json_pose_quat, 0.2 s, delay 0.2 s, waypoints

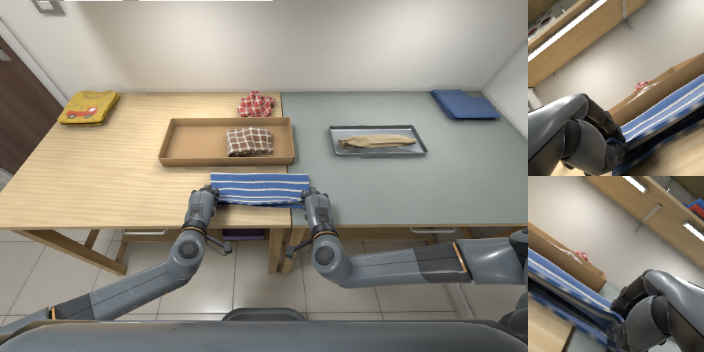R 461 -130 25, 62 5 -79, 79 -4 61, 0, tips 16 42 121, 25 60 125, 6 57 124, -14 43 56. L 471 153 25, 61 -6 -79, -79 -4 -61, 0, tips 16 -44 121, 25 -58 124, 6 -54 123, -14 -43 56. Base. Head 0 54. Camera 123 0 634, 58 0 -81, 0 -100 0
{"right": {"position": [0.461, -0.130, 0.025], "rotation": [0.209, 0.677, 0.659, 0.252], "gripper": 0.000, "thumb": [0.016, 0.042, 0.121], "index": [0.025, 0.060, 0.125], "middle": [0.006, 0.057, 0.124], "ring": [-0.014, 0.043, 0.056]}, "left": {"position": [0.471, 0.153, 0.025], "rotation": [0.206, -0.675, 0.662, -0.253], "gripper": 0.000, "thumb": [0.016, -0.044, 0.121], "index": [0.025, -0.058, 0.124], "middle": [0.006, -0.054, 0.123], "ring": [-0.014, -0.043, 0.056]}, "base": [0.000, 0.000, 0.000], "head": [-0.001, 0.949]}

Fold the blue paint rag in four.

{"right": {"position": [0.462, -0.130, 0.027], "thumb": [0.021, 0.066, 0.109], "index": [0.023, 0.044, 0.118], "middle": [0.006, 0.044, 0.117], "ring": [-0.013, 0.041, 0.058]}, "left": {"position": [0.472, 0.153, 0.027], "rotation": [0.205, -0.675, 0.662, -0.251], "thumb": [0.021, -0.068, 0.109], "index": [0.024, -0.043, 0.118], "middle": [0.006, -0.043, 0.117], "ring": [-0.013, -0.042, 0.058]}, "base": [-0.001, 0.000, 0.000]}
